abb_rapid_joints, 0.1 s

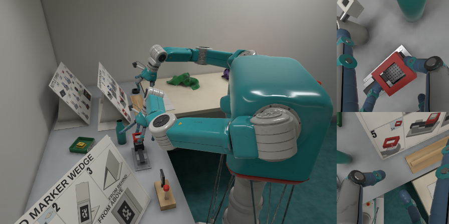R joints 61 62 -46 103 -115 86 4, 551 -309 220, 43 -2 -90, -64 -72 -28, 36, tips 0 -25 123, 94 0 111, 0 24 123, -96 0 108. L joints 76 -4 -65 57 -136 93 8, 509 -65 92, 35 17 -92, 45 -89 1, 47, tips 0 30 122, 83 0 119, 0 -30 122, -75 0 122. Torso joints 467. Base. Camera 188 754 716, 18 -85 -50, -98 -20 -1
T_ROB_R: MoveAbsJ [60.8,61.9,-46.1,103.3,-115.4,86.4,3.6], vmax, fine, tool0;
T_ROB_R: g_MoveTo 35.5;
T_ROB_R: Set_thumb [0.0,-24.6,122.9];
T_ROB_R: Set_index [93.7,0.0,110.8];
T_ROB_R: Set_middle [0.0,24.3,122.7];
T_ROB_R: Set_ring [-96.2,0.0,108.5];
T_ROB_L: MoveAbsJ [76.1,-3.7,-65.0,57.3,-136.3,93.1,7.9], vmax, fine, tool0;
T_ROB_L: g_MoveTo 46.7;
T_ROB_L: Set_thumb [0.0,29.9,122.2];
T_ROB_L: Set_index [82.8,0.0,118.9];
T_ROB_L: Set_middle [0.0,-30.1,122.2];
T_ROB_L: Set_ring [-74.7,0.0,121.5];
Set_torso [466.9];
Set_base [0.0,0.0,0.0];

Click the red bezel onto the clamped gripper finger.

T_ROB_R: g_MoveTo 35.9;
T_ROB_R: Set_thumb [0.0,-25.0,122.9];
T_ROB_R: Set_index [96.7,0.0,107.9];
T_ROB_R: Set_middle [0.0,24.5,122.7];
T_ROB_R: Set_ring [-95.5,0.0,108.9];
T_ROB_L: MoveAbsJ [75.0,-3.7,-65.9,57.2,-136.7,92.1,8.2], vmax, fine, tool0;
T_ROB_L: g_MoveTo 31.7;
T_ROB_L: Set_thumb [0.0,-4.1,103.1];
T_ROB_L: Set_index [84.8,0.0,117.0];
T_ROB_L: Set_middle [0.0,16.8,86.2];
T_ROB_L: Set_ring [-74.8,0.0,121.5];
